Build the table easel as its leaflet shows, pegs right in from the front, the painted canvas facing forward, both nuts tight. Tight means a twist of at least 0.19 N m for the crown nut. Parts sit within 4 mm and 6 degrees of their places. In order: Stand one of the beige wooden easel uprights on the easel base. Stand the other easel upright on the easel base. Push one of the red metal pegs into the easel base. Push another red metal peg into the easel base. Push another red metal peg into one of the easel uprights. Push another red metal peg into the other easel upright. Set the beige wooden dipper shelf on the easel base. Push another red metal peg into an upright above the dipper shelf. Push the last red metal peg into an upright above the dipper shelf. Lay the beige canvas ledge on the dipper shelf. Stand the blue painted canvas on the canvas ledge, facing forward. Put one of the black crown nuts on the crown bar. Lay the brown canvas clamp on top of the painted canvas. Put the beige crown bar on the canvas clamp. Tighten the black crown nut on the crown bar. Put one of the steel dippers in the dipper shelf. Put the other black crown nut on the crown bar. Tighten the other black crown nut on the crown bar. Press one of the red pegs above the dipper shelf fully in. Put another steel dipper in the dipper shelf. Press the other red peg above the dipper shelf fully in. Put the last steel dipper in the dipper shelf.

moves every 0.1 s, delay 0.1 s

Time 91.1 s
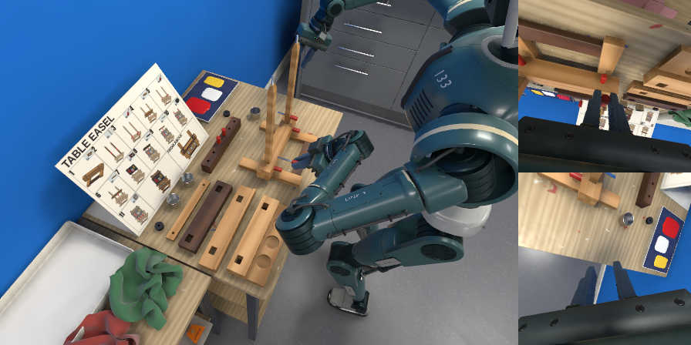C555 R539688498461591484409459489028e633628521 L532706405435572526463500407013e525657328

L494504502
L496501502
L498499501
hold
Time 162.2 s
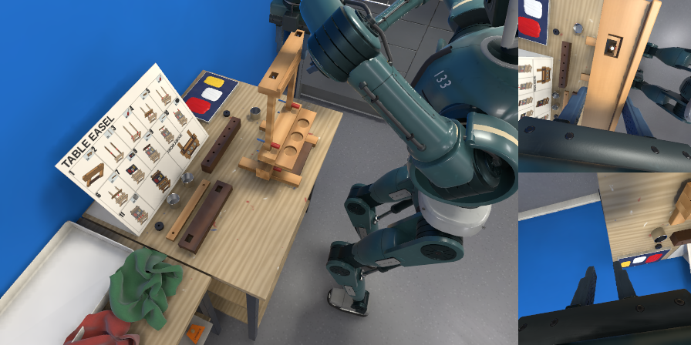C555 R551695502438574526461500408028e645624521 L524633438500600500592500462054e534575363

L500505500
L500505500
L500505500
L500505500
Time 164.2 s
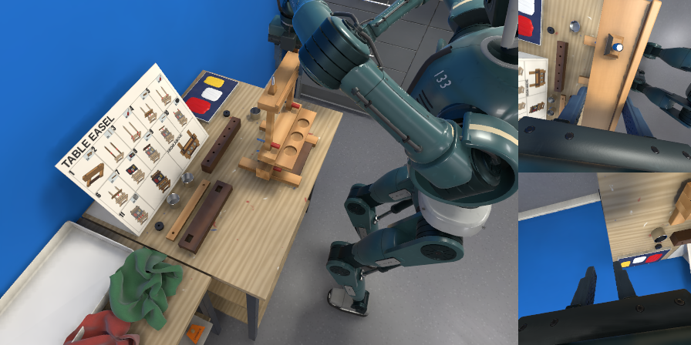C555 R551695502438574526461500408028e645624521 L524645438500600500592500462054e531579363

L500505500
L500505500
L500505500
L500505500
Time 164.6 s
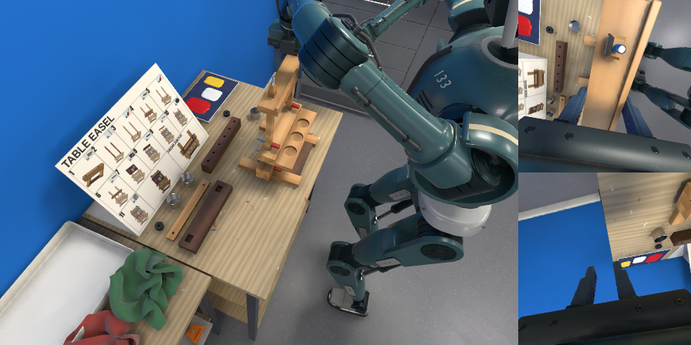C555 R551695502438574526461500408028e645624521 L524648438500600500592500462054e531580364

L500505500
L500505500
L500505500
L500505501
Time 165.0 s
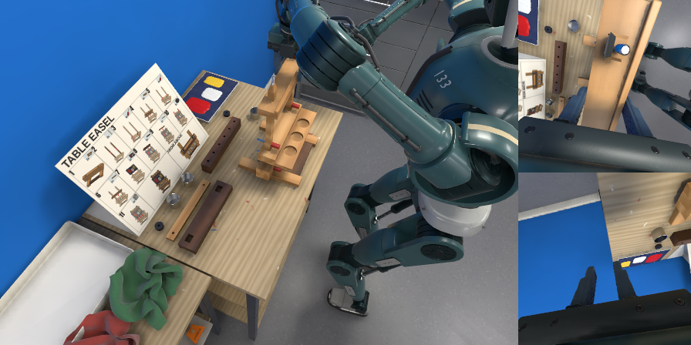C555 R551695502438574526461500408028e645624521 L524650438500600500592500462054e530581364

L500505500
L500505500
L500505500
L500506500
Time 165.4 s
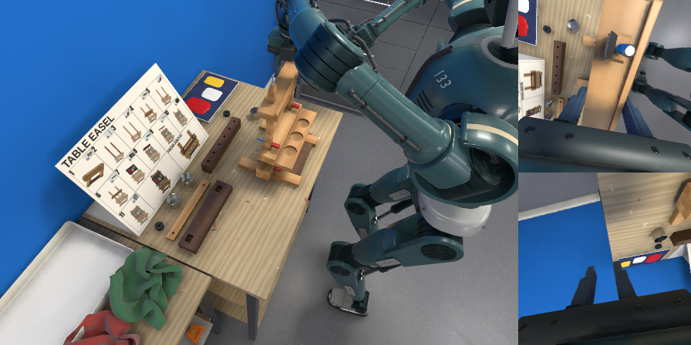C555 R551695502438574526461500408028e645624521 L524653438500600500592500462054e530582364

L501506500
L501505500
L500504500e502499502
L500504500
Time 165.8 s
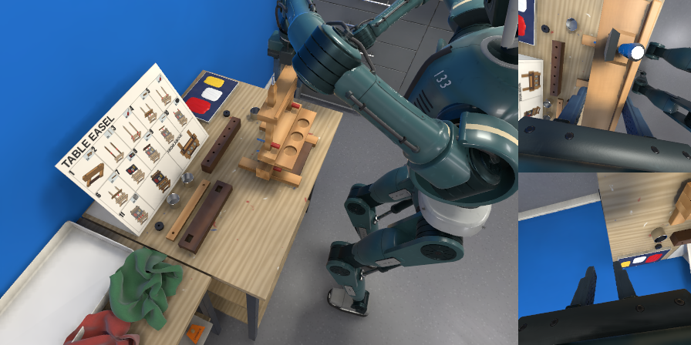C555 R551695502438574526461500408028e645624521 L524656438500600500592500462054e529583365

L500504501
L500505500
L500505500
L500505500
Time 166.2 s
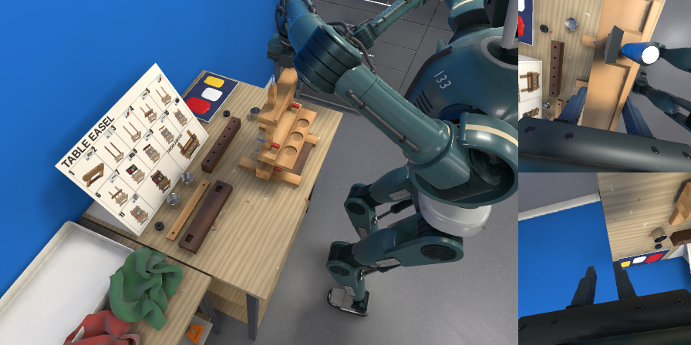C555 R551695502438574526461500408028e645624521 L524658438500600500592500462054e529583365

L500505500
L501506500
L501506500
L501505501
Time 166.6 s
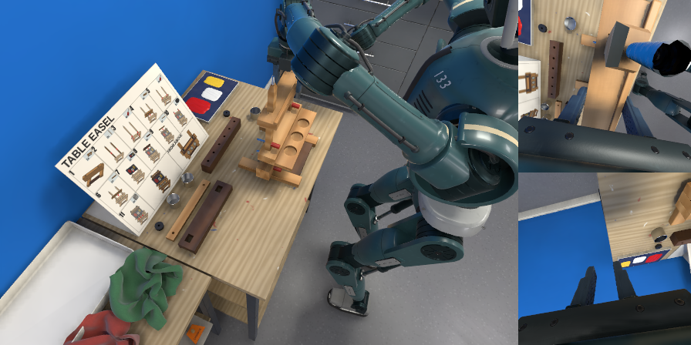C555 R551695502438574526461500408028e645624521 L524660438500600500592500462054e529585365

L500505500
L500505500
L500505500
L500505500
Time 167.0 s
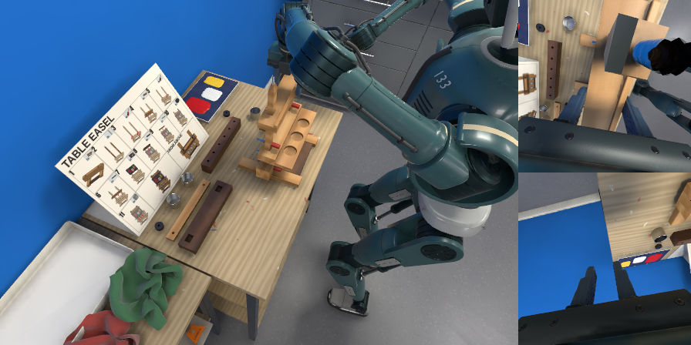C555 R551695502438574526461500408028e645624521 L524663438500600500592500462054e528586366

L500505500
L500505499
L500505499
L499505500
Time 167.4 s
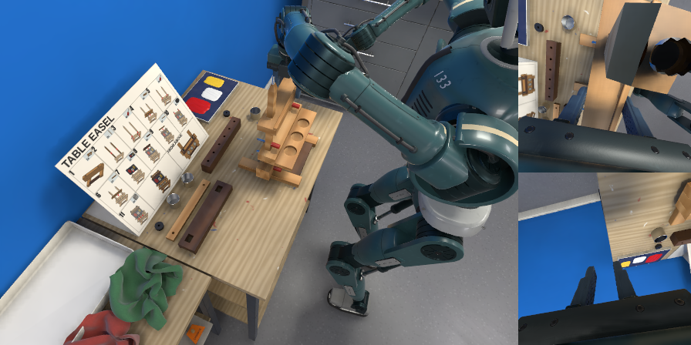C555 R551695502438574526461500408028e645624521 L524666438500600500592500462054e528587366

L499505500
L500505500e501499502
L500505500
L500505500
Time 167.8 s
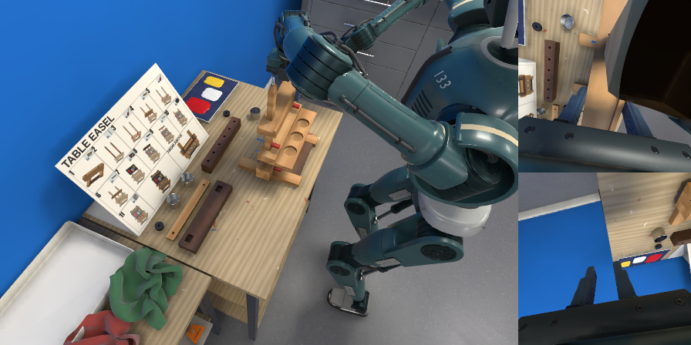C555 R551695502438574526461501408028e645624521 L524668438500600500592500462054e527588367

L500505500
L500505500
L500505500
L500505500
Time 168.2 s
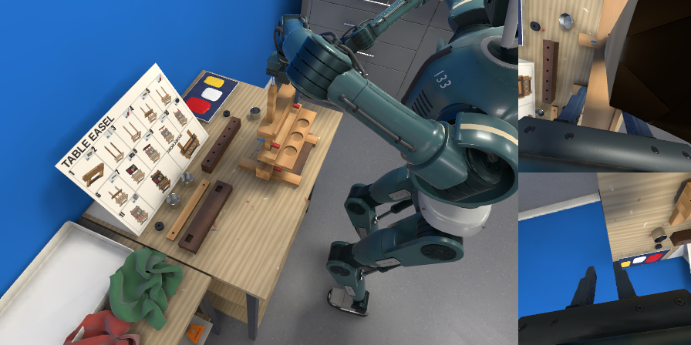C555 R551695502438574526461501408028e645624521 L524671438500600500592500462054e527589367

L500505500
L500505500
L500505500
L500505500
